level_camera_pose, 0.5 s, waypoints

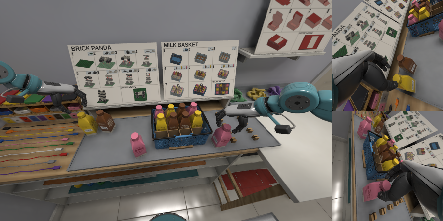R 256 373 288, 0 100 0, -79 0 61, 46, tips 15 16 125, 21 77 125, 4 77 125. L -395 327 360, 0 100 0, -59 1 -81, 47, tips 15 -16 124, 21 -78 125, 4 -78 125. Camera 515, 0 69 72, 100 0 0
R564593322500600500421500561046t500500500i500500500m500500500 L401582340500600500441501419047t500500500i500500500m500500500

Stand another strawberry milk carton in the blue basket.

Rm500499500 L400593340500600500441500419047
